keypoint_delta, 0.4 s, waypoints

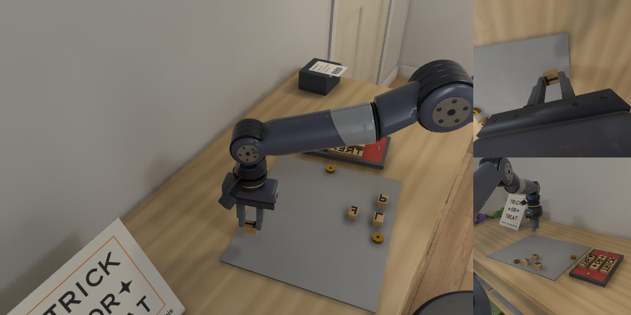R -20 682 605, -4 100 -2, -96 -4 27, 29. Camera 1553, -5 63 77, 100 7 0

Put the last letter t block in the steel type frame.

R571499611489500506505499466
